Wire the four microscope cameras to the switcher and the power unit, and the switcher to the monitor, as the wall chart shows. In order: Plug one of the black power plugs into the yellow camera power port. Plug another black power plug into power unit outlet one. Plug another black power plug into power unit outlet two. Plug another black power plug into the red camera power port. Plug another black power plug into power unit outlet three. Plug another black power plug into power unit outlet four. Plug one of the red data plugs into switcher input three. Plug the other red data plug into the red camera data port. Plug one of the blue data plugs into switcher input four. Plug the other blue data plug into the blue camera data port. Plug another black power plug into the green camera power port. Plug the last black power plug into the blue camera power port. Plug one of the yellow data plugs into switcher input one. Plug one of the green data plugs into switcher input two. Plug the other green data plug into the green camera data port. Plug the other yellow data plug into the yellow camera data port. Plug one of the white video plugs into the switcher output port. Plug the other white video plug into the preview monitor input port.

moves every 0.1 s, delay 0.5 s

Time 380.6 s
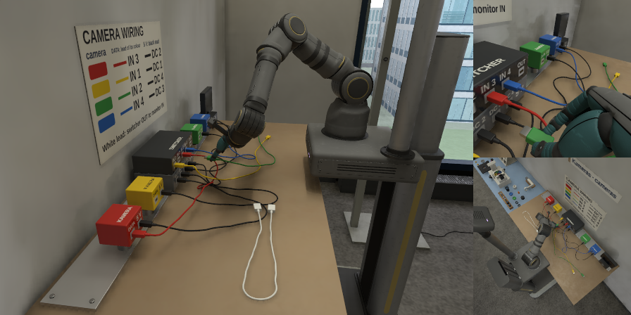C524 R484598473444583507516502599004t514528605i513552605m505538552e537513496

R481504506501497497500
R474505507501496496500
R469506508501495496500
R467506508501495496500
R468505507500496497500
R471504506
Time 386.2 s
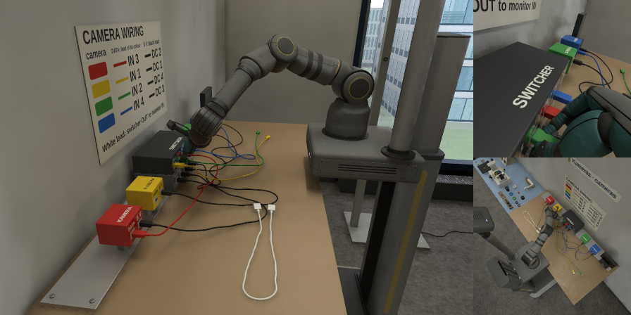C524 R461601476451587508518501598003t513530604i513552605m506538553e530527494

hold
R494501501
R494501502500498500500t509524489
hold
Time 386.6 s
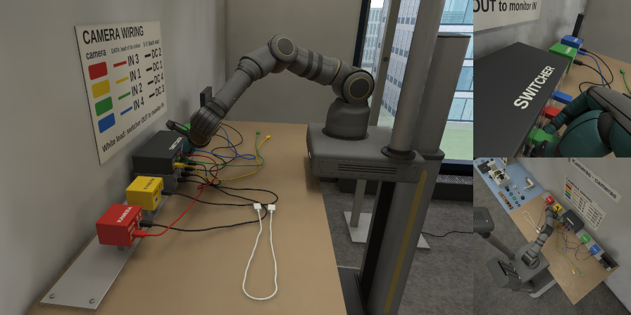C524 R460601476450587508518501598002t512531604i513553605m506538553e530527494

R494501502500497500500
hold
hold
hold
hold
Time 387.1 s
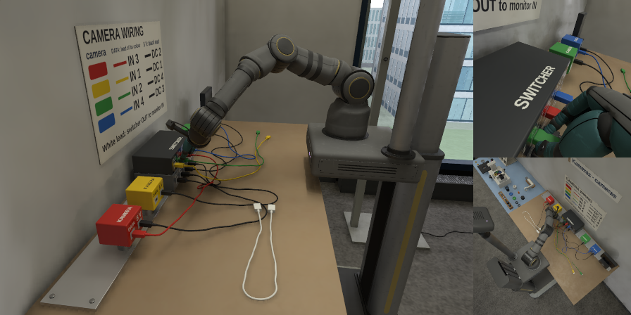C524 R460601476451587508517501598002t513531604i513553605m506538553e530527494

R496501502500498501500
R498501502500497501500
R499501502499495501500
R500500502499495500500
R501500502499495500500
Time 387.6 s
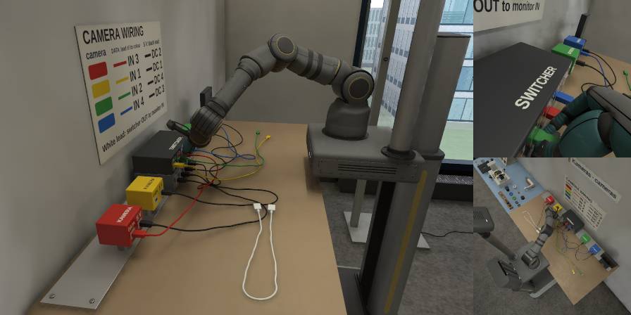C524 R460601476451587507516501599002t513530604i513553605m506538553e530526494

R502499502500495500500
R502499502500496500500
R502499502500497500500
R501499501500498500500
